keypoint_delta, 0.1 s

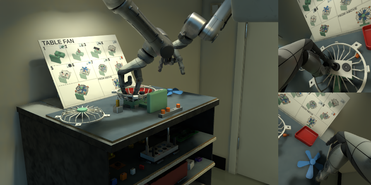R 137 234 1298, 0 100 0, -73 0 68, 74, tips 9 -10 133, 17 112 134, 6 47 80, -11 43 71. L -41 284 1098, -1 100 0, 99 1 -16, 10, tips 15 -32 134, 17 -67 136, 7 -49 68, -11 -45 61. Camera 346, 0 25 97, 100 2 0

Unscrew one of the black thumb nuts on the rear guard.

R500500499500499501500499501i500500500m500500500r500500499 L498497498500501485506501519t500504500i500497500m500500500r500500500
